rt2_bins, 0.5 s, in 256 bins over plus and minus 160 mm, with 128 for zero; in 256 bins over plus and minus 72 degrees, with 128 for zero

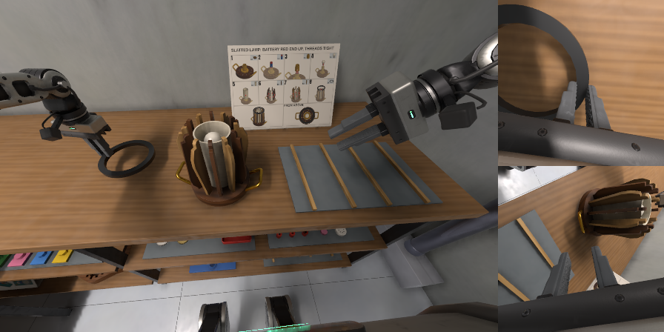R 374 -216 206, 16 69 -71, 16 69 71, 31. L 549 414 59, 0 0 -100, 21 98 1, 14. Base. Head -5 48. Camera 119 -7 424, 67 -6 -74, -9 -100 0

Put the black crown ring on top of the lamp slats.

0 128 128 128 128 128 128 184 128 127 136 128 128 128 255 128 128 128 128 128
